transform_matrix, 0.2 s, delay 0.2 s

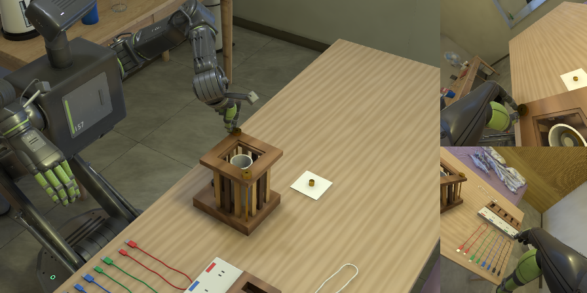R 368 -327 307, 0 0 -100, 100 0 0, 96, tips 15 -12 123, 21 106 124, 4 106 125, -13 107 122, -28 104 102. L 493 148 213, 0 1 -100, 27 -96 -1, 0, tips 12 -38 123, 17 -55 124, 7 -45 63, -10 -43 56, -22 -42 50. Base. Camera 1195 -808 1128, -47 61 -64, 80 59 -3
right matrix: 0.001 1.000 -0.001 0.368 1.000 -0.001 0.002 -0.327 0.002 -0.001 -1.000 0.307; gripper: 0.096; thumb: 0.015 -0.012 0.123; index: 0.021 0.106 0.124; middle: 0.004 0.106 0.125; ring: -0.013 0.107 0.122; little: -0.028 0.104 0.102
left matrix: 0.963 0.270 0.001 0.493 0.269 -0.963 0.008 0.148 0.003 -0.007 -1.000 0.213; gripper: 0.000; thumb: 0.012 -0.038 0.123; index: 0.017 -0.055 0.124; middle: 0.007 -0.045 0.063; ring: -0.010 -0.043 0.056; little: -0.022 -0.042 0.050
base: 0.000 0.000 0.000

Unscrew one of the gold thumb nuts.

right matrix: 0.001 1.000 -0.001 0.368 1.000 -0.001 0.002 -0.327 0.002 -0.001 -1.000 0.306
left matrix: 0.964 0.267 0.000 0.494 0.267 -0.964 0.004 0.148 0.001 -0.004 -1.000 0.215; thumb: 0.015 -0.043 0.121; index: 0.017 -0.051 0.123
